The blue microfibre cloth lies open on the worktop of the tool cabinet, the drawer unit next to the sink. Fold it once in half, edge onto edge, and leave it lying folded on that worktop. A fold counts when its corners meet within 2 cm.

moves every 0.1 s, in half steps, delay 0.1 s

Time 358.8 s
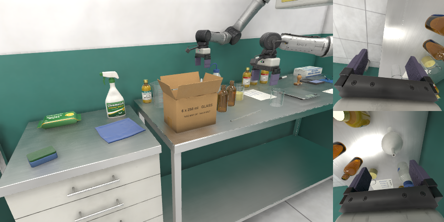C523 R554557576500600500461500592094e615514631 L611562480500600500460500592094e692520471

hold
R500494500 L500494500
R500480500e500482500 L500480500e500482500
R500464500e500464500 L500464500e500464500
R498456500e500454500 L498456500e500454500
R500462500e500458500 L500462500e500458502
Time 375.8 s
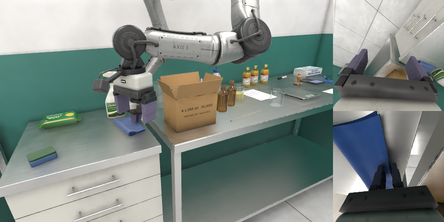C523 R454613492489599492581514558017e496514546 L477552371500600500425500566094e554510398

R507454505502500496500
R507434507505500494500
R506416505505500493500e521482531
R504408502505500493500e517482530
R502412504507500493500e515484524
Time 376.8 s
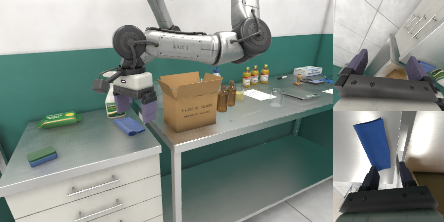C523 R456584494497600498581503558050e504508554 L477552371500600500425500566094e554510398

hold
hold
hold
hold
hold
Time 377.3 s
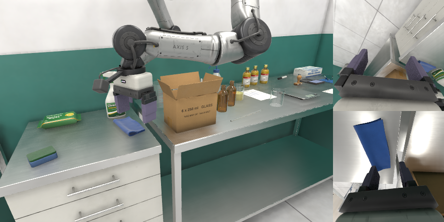C523 R456584494497600498581503558050e504508554 L477552371500600500425500566094e554510398

hold
hold
hold
hold
hold
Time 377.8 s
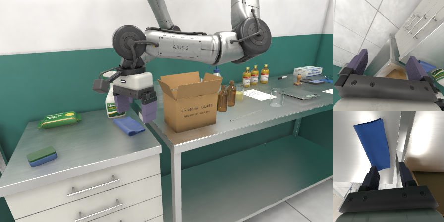C523 R456584494497600498581503558050e504508554 L477552371500600500425500566094e554510398

done
